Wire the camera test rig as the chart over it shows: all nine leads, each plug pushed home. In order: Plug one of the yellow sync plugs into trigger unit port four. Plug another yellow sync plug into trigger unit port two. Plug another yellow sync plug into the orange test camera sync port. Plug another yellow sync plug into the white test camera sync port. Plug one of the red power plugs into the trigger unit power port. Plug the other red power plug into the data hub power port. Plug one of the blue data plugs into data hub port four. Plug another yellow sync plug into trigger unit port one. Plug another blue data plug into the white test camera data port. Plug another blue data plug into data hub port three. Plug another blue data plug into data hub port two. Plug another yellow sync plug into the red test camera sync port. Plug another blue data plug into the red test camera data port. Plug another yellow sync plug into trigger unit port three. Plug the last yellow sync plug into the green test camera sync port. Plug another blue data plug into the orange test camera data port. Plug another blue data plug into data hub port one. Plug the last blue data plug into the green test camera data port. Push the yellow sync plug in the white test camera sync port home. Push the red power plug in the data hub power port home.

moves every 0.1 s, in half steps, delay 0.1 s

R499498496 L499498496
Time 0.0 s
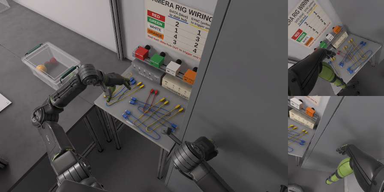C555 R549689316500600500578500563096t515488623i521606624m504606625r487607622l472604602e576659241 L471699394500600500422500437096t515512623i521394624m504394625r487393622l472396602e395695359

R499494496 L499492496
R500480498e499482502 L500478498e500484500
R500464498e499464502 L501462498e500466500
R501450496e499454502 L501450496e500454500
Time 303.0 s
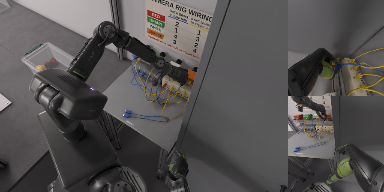C555 R529741327456578544571500570096t515488623i521606624m504606625r487607622l472604602e534678216 L555731434534589532414515549005t512468624i517442624m507454562r490456555l478458550e459646434

hold
hold
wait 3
Lt504486496
hold
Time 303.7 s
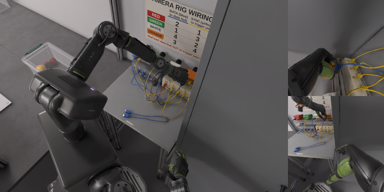C555 R529741327456578544571500570096t515488623i521606624m504606625r487607622l472604602e534678216 L555731434534589532414515549005t512468624i517442624m507454562r490456555l478458550e459646434

hold
hold
hold
hold
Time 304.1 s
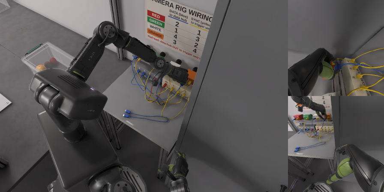C555 R529741327456578544571500570096t515488623i521606624m504606625r487607622l472604602e534678216 L555731434534589532414515549005t512468624i517442624m507454562r490456555l478458550e459646434

hold
hold
hold
hold
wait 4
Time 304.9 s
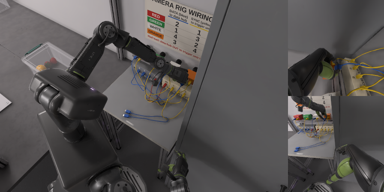C555 R529741327456578544571500570096t515488623i521606624m504606625r487607622l472604602e534678216 L555731434534589532414515549005t512469624i517442624m507454562r490456555l478458550e459646434

hold
hold
hold
hold
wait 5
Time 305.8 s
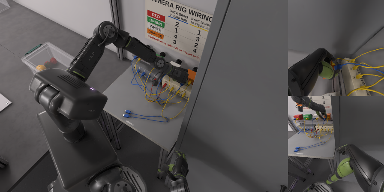C555 R529741327456578544571500570096t515488623i521606624m504606625r487607622l472604602e534678216 L555731434534589532414515549005t513469624i517442624m507454562r490456555l478458550e459646434

hold
hold
hold
hold
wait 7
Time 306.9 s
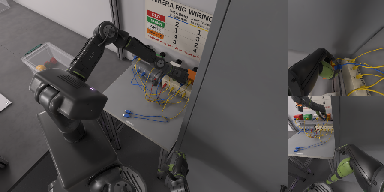C555 R529741327456578544571500570096t515488623i521606624m504606625r487607622l472604602e534678216 L555731434534589532414515549005t513469624i517442624m507454562r490456555l478458550e459646434

hold
hold
hold
hold
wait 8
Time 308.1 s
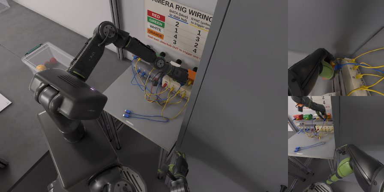C555 R529741327456578544571500570096t515488623i521606624m504606625r487607622l472604602e534678216 L555731434534589532414515549005t513469624i517442624m507454562r490456555l478458550e459646434

hold
hold
hold
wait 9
L498496501492500506500
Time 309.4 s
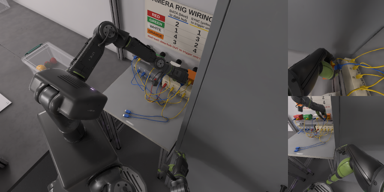C555 R529741327456578544571500570096t515488623i521606624m504606625r487607622l472604602e534678216 L555731434534589532414515549005t513469624i517442624m507454562r490456555l478458550e459646434

L500494503486500512500
L501494504483502514500e504514502
L502496503482502513500
L501496504482500513500e503528508
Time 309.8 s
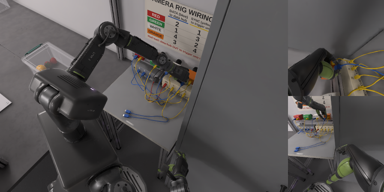C555 R529741327456578544571500570096t515488623i521606624m504606625r487607622l472604602e534678216 L556730434527593524414513549005t513469624i517442624m507454562r490456555l478458550e460647434

L501494504484500511500
L501496504485500513500e505530504
L501496502485500513500
L498496501490500507500
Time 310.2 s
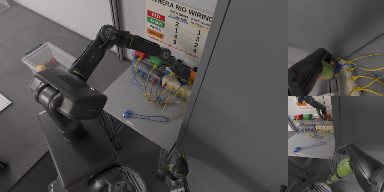C555 R529741327456578544571500570096t515488623i521606624m504606625r487607622l472604602e534678217 L556730435519597513413511547005t513469624i517442624m507454562r490456555l478458550e460652436

hold
L497498500
L497498500500500500500
hold
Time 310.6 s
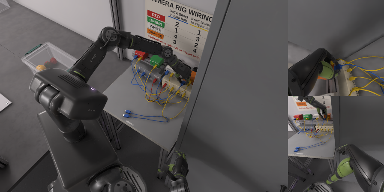C555 R529741327456578544571500570096t515488623i521606624m504606625r487607622l472604602e534678216 L556730435515599507412510547005t513469624i517442624m507454562r490456555l478458550e461654436

hold
hold
hold
hold
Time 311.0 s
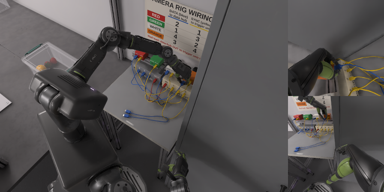C555 R529741327456578544571500570096t515488623i521606624m504606625r487607622l472604602e534678216 L556730435515599507412510547005t513469624i517442624m507454562r490456555l478458550e461654436

hold
hold
hold
hold
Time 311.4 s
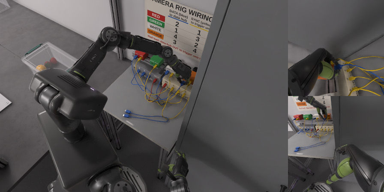C555 R529741327456578544571500570096t515488623i521606624m504606625r487607622l472604602e534678216 L556730435515599507412510547005t513469624i517442624m507454562r490456555l478458550e461654436

hold
hold
hold
hold
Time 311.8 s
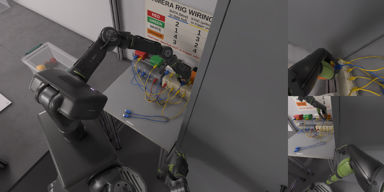C555 R529741327456578544571500570096t515488623i521606624m504606625r487607622l472604602e534678216 L556730435515599507412510547005t513469624i517442624m507454562r490456555l478458550e461654436

hold
hold
hold
hold
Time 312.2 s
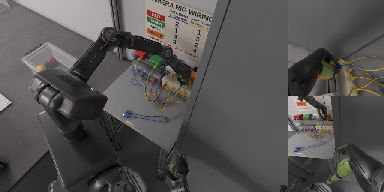C555 R529741327456578544571500570096t515488623i521606624m504606625r487607622l472604602e534678216 L556730435515599507412510547005t513469624i517442624m507454562r490456555l478458550e461654436

hold
Lt502486496
hold
hold
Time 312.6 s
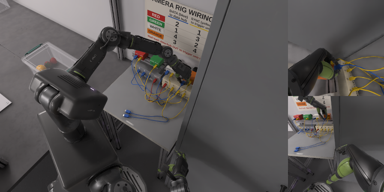C555 R529741327456578544571500570096t515488623i521606624m504606625r487607622l472604602e534678216 L556730435515599507412510547005t513469624i517442624m507454562r490456555l478458550e461654436

hold
hold
hold
hold
hold
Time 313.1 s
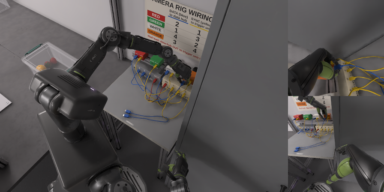C555 R529741327456578544571500570096t515488623i521606624m504606625r487607622l472604602e534678216 L556730435515599507412510547005t512468624i517442624m507454562r490456555l478458550e461654436

hold
hold
hold
hold
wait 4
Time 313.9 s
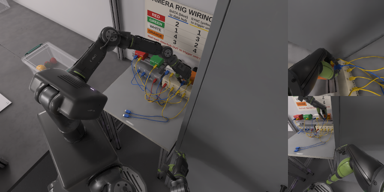C555 R529741327456578544571500570096t515488623i521606624m504606625r487607622l472604602e534678216 L556730435515599507412510547005t512468624i517442624m507454562r490456555l478458550e461654436

hold
hold
hold
hold
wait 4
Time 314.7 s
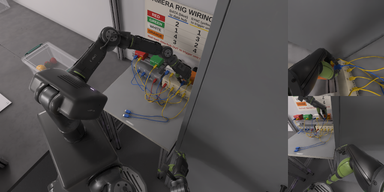C555 R529741327456578544571500570096t515488623i521606624m504606625r487607622l472604602e534678216 L556730435515599507412510547005t512468624i517442624m507454562r490456555l478458550e461654436

hold
hold
hold
hold
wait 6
